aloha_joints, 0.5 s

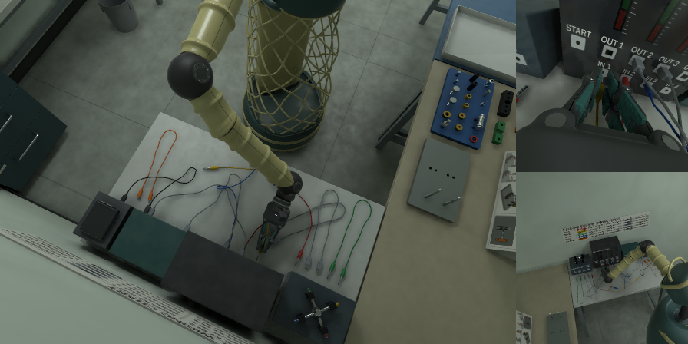R joints 87 43 46 87 13 75 134, 889 -503 65, 68 -65 -33, -70 -72 0, 13. Torso joints 830. Base. Camera 983 -580 1175, -30 13 -95, 34 94 2
[1.527, 0.758, 0.809, 1.519, 0.228, 1.309, 2.333, 0.11, 0.830, 0.000, 0.000, 0.000]

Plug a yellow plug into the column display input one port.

[1.525, 0.756, 0.809, 1.501, 0.229, 1.293, 2.330, 0.06, 0.830, 0.000, 0.000, 0.000]
